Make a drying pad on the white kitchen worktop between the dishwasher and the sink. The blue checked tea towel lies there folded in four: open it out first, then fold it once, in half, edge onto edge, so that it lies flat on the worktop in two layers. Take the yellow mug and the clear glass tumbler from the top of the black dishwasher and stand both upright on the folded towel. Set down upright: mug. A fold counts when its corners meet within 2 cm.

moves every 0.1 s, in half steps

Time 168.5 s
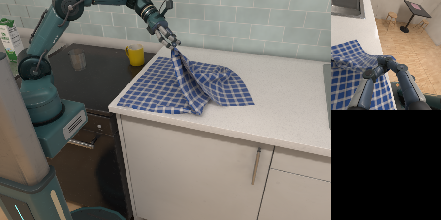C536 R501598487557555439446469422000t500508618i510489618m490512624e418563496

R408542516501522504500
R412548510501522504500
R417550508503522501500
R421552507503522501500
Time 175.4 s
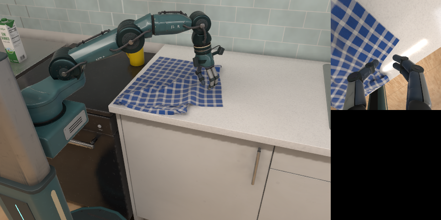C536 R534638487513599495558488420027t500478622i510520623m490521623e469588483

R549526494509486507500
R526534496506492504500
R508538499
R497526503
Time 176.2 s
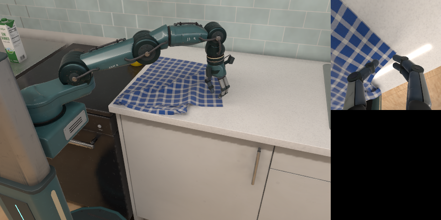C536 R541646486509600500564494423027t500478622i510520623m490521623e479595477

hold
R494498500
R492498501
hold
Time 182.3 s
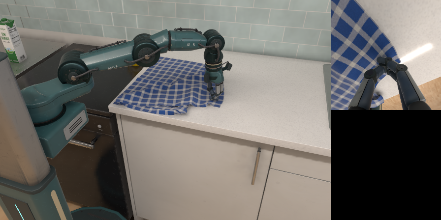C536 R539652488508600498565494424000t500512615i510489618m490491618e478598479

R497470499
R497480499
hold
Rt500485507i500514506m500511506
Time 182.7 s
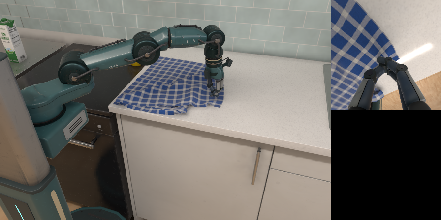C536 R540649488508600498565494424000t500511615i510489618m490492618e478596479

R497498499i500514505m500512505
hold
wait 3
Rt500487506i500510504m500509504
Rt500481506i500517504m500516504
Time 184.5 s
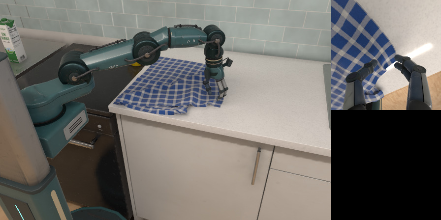C536 R540649488507600498565494424034t500476622i510524623m490524623e478596479

R489518500500500506500
R489522500501500508500
R491522499500500506500
R491518499501500504500
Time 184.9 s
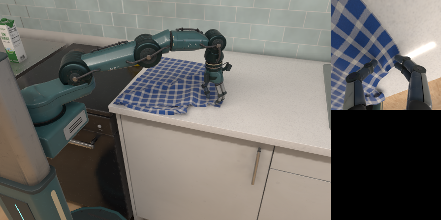C536 R538654488503600499565497424034t500476622i510524623m490524623e480598478

R492512501501500504500
R494506500
Rm500499500
hold
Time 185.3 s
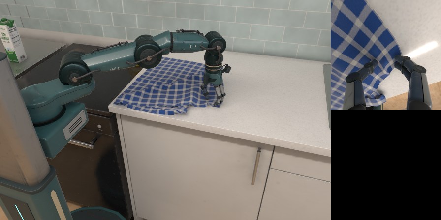C536 R537655488501600499565499424034t500476622i510524623m490524623e480599478

Rt500499500
hold
hold
Rt500498500
R497506499t500498501
Rm500499500
hold
Ri500500501
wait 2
Rt500504500i500495500m500495500
hold
Rt500505500i500495500
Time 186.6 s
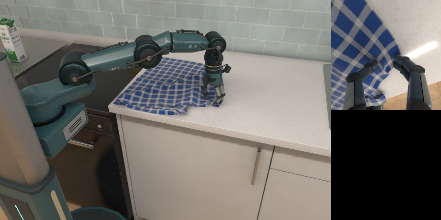C536 R537655488501600500565499424029t500478622i510521623m490521623e480599478

R497506499t500505500i500495500m500496500
Ri500495500m500496500
Rt500504500i500495500m500496500
Rt500504500i500496500m500496500
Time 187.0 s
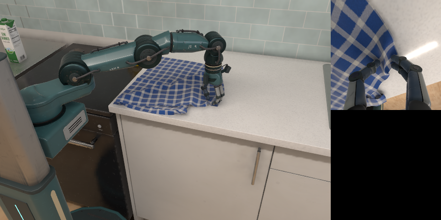C536 R537655488501600500565499424019t500482622i510516623m490516623e480599478

Rt500504500i500496500m500496500
Rt500504501i500496501m500496501
Rt500504501i500496501m500496501
Rt500504500i500496500m500496500
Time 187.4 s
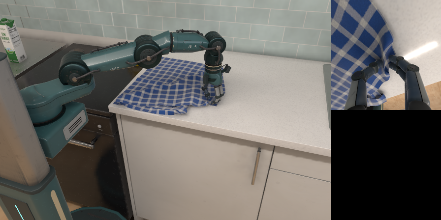C536 R537655488501600500565499424010t500487622i510511623m490512623e480599478

Rt500505500i500495500m500495500
Rt500505500i500495500m500495500
Ri500496500
Rt500504500i500495500m500496500
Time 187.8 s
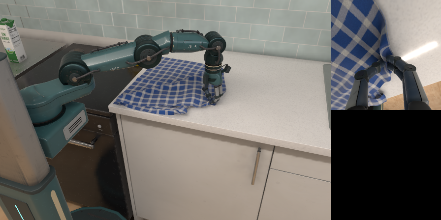C536 R537655488501600500565499424001t500492622i510507623m490507623e480599478

Rt500499500i500495500m500495500
Ri500494500m500495500
Ri500499500m500494500
Rt500501500m500494500
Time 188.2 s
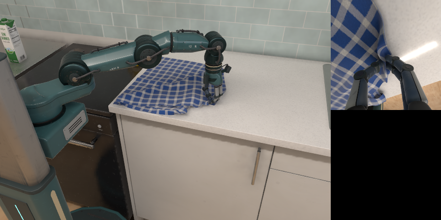C536 R537655488501600500565499424000t500489623i510505624m490503624e480599478

Rt500512495i500491496m500492496
Rt500522488i500483491m500485491
Rt500529481i500476486m500479486
hold
Rm500479487
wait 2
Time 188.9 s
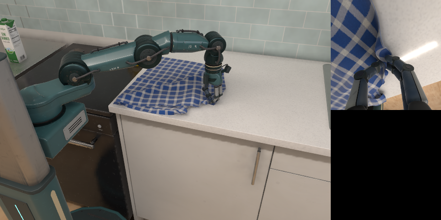C536 R537655488501600499565499424000t500490622i510504623m490503623e480599478

R495484504500496500500
R491458510500490500500
R486434520502480499500t500526483e493472509
R481426529501470497500e491470516
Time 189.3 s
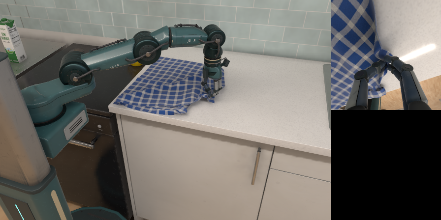C536 R536648491501600500571499429000t500492621i510503623m490502623e479595479

R481432533502466495500
R481442535502464495500
R479448536502464493500
R481450535502464493500
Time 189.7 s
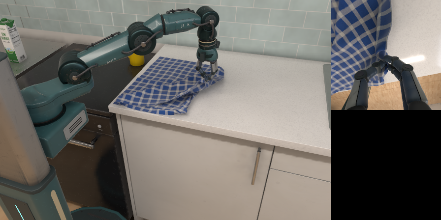C536 R533635498505600502586496450000t500492621i510502623m490502623e474588484

R479450536501464491500
R481450533501464491500
R479454536499464492500
R481460539499464492500
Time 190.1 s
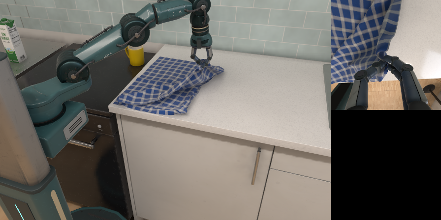C536 R529624506511599504596491475000t500492621i510502623m490502623e469583488

R479468545501464491500e477490524
R477472545501464491500e478494526
R477474545499464492500
R477474545498464490500
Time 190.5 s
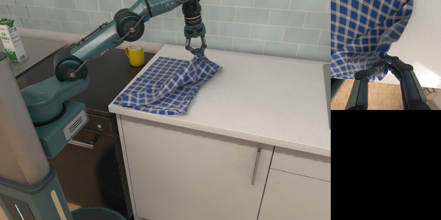C536 R525618516516598508599484501000t500493621i510502623m490502623e465581493

R477476545500464489500
R477476545500464489500
R479476545500464489500
R479474547500464489500
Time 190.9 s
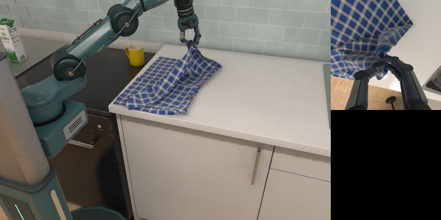C536 R521613527521597512593477527000t500493621i510502623m490502623e459578497

R479478545500464489500
R477482545499464487500
R474492544498464490500
R473502542495464493500
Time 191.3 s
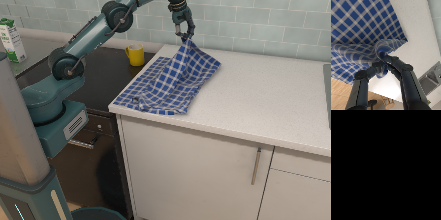C536 R516610537524595517581470551000t500493621i510502623m490502623e455576501

R475512542493464494500
R475518542493464494500
R473520542494464496500e488514524
R473520540494464496500
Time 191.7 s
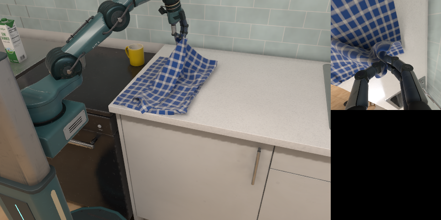C536 R511613546523595519563470572000t500493621i510502623m490502623e451578506

R471522541493464494500
R473520540493464494500
R473520540494464496500
R473522540494464496500
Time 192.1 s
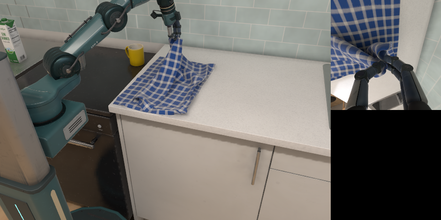C536 R505618556522595520540472587000t500493621i510502623m490502623e449580510

R473528540494464496500
R473532540495464493500
R471540537493464494500
R471546535492464497500
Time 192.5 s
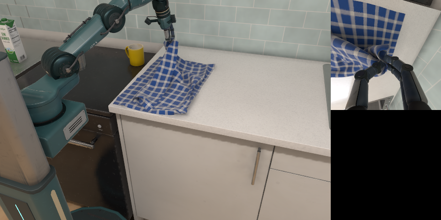C536 R499625565520596521514476596000t500493621i510502623m490502623e445582515

R472552534492464497500
R474554533492464497500
R471556535492464497500e493536526
R472558534494464496500
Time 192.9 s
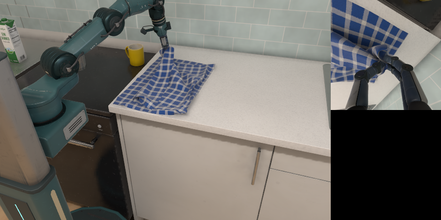C536 R493637573517597520488482598000t500493621i510502623m490502623e444588520

R473562530498466494500
R475562525500470494500
R481552518500478494500
R487538511500486496500
